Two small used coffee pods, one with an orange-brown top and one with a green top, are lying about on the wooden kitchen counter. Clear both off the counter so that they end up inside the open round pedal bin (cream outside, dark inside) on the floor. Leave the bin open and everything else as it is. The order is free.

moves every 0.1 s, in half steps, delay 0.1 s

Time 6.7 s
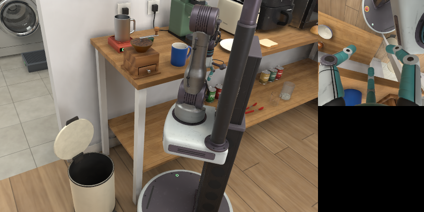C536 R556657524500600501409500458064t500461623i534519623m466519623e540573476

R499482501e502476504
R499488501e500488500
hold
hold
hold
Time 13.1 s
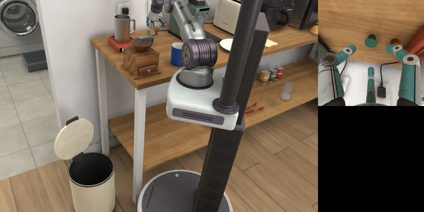C536 R498638620489593535401494486064t500461623i534519623m466519623e520580545

R496530510
R494548516
R494558519
R495552517t500502500i497498500m503498500
R498540511t500505499i493496499m507496499
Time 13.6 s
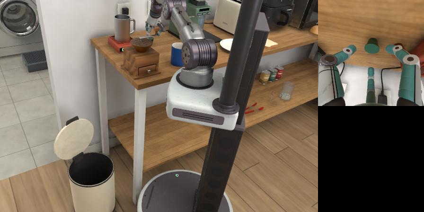C536 R497647623489593534401494486064t500461623i534519623m466519623e519590548

R497526506t500505500i500500499m504497500
R499518501t500505500i502501500m504498500
R500512500t500504500m503498500
Rt500501500i497498500m502499500
Rt500504499i492495499m506496498
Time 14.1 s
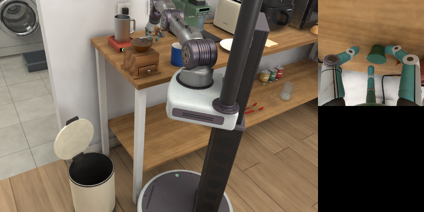C536 R496654624489593535401494486053t500468623i532518622m472516623e519600550

Rm505497499
Rt500504500i493496500m505497499
Rt500503500i495497500m504498500
Rt500503500i496498500m504498500
Rt500504500i496498500m504498500
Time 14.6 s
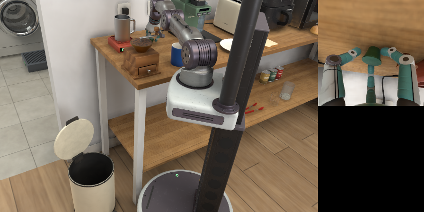C536 R496654624489593535401494486040t500472622i524514622m478513622e519601550

Ri497498499m504498499
Rt500503501i498499501m502499501
Rt500503501i498499501m502499501
Rt500503501i501500502
Rt500499500i502501501m503498501
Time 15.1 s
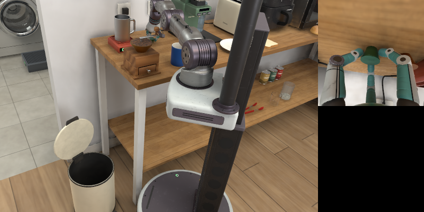C536 R496654624489593535401494486032t500476623i520512623m482511622e519601550

Rm504498500
Rm504498500
Rm505497500
hold
Rm504498500
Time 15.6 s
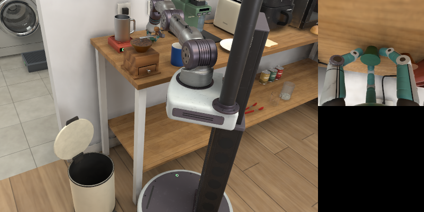C536 R496654624489593535401494486031t500475623i522513623m486508623e519600550

Rm505497500
Rm505497500
Rm505497500
Rm505497500
Rm505497500
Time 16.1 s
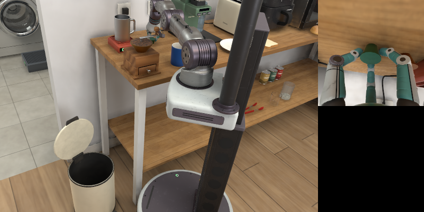C536 R496654624489593535401494486026t500475623i522513623m492505624e519600550

R500496497t500502499i497498499m503498498
R500492497t500504499i494496498m504497497
R500492497t500504499
hold
Rt500503501i498499501m500500502
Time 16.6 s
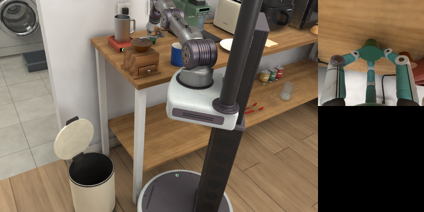C536 R496653624489593535401494486017t500478622i518510622m497501621e519599550

Ri498499501
Rt500503501
Rt500505500i497498500
Rt500499500i502501500m493504500
R500496497t500486500i513507500m475514500
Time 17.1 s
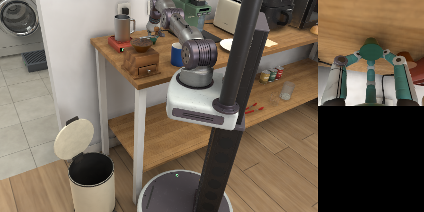C536 R496653624489593535401494486011t500483623i514508623m497502623e519599550

R500494497t500478500i519511500m470517500
R500494497
hold
hold
hold
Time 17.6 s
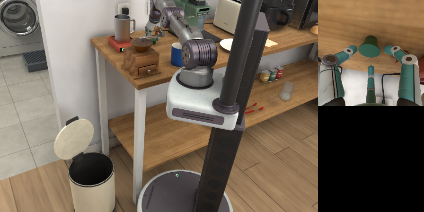C536 R496652624489593535401494486060t500462623i532518623m469518624e519598550

R503498497499504501500
R505500494496510502500
R508500491495514503500
R509502490493516505500
R509500487492520503500
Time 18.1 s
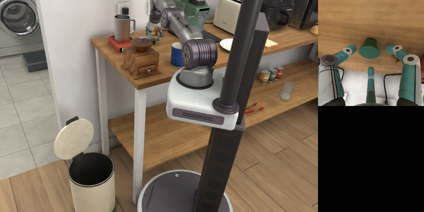C536 R497653623490594533401492492063t500461623i533519623m467519623e519598550

R509502487492520503500
R508502488492518503500
R509502490495516503500t500505500i496498500m504498500
R507502490495514503500
R504500493496510502500t500505500i496498500m505497500
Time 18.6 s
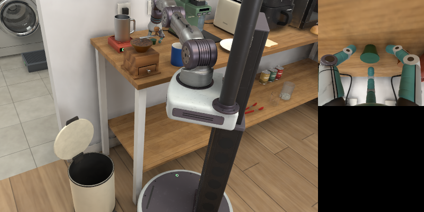C536 R499653621492596528401489509063t500462623i533519623m467519623e520596550

R501502496t500505500i496498500m505497500
Rt500505500i496498500m505497500
R501502499t500505500i496498500
Rt500501500i499499500m502499499
R500500497t500505499i494496499m507496498
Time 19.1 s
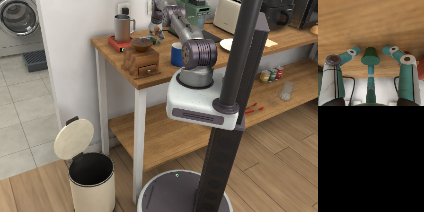C536 R500654620492596527402488514048t500470623i527516623m474515624e520596550

Rt500505500i496498500m505497500
Rt500511500i490494500m508495500
Rt500503499i496498499m504498499
Rt500503500i497498500m503498500
Rt500501500
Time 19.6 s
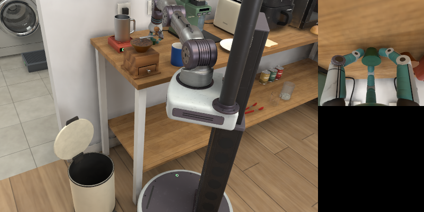C536 R500654620492596527402488514031t500478623i520512623m481511623e520596550

Rt500506499i493496498m506496498
Rt500510496i488493495m512493495
Rt500512495i486492493m514492493
Ri487492494m512493494
Rt500510496
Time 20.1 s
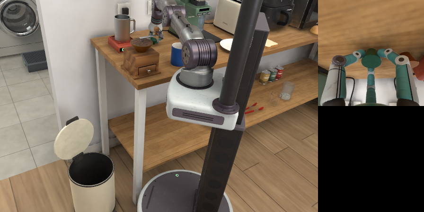C536 R500654620492596527402488514026t500480622i518511622m484509622e520596550

hold
hold
R499474489
R499448475499498499500
R486432450496494499500
R468434428491490498500
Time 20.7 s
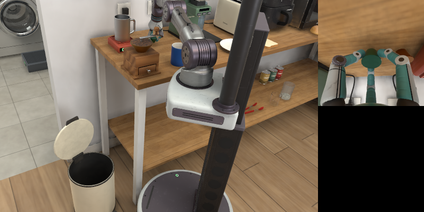C536 R499648617492596526401488513026t500480622i518511622m484509622e520583546

R454446413490484496500
R444462407488482495500
R438474404487480494500
R434480403487478494500
R432484405488476495500
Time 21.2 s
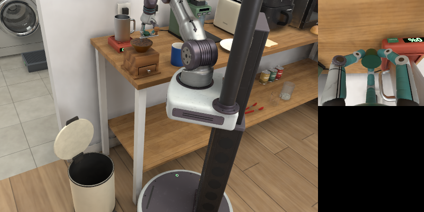C536 R488637597492598518400492501026t500480622i518511622m484509622e515567536

R428484406491476495500
R425484409491474495500
R424484411491474495500
R423488409494474495500
R421494408496472496500
